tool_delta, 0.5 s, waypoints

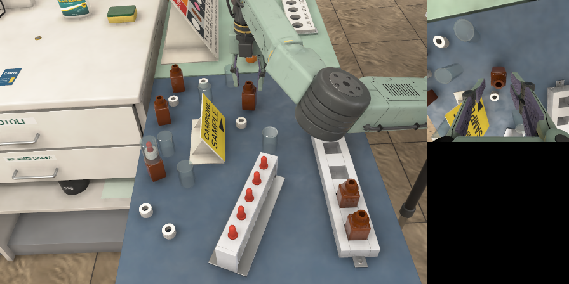R 43 624 834, 0 100 0, 98 0 -18, 50. Base. Camera 715, -6 71 70, 100 8 0

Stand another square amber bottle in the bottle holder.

R500500533
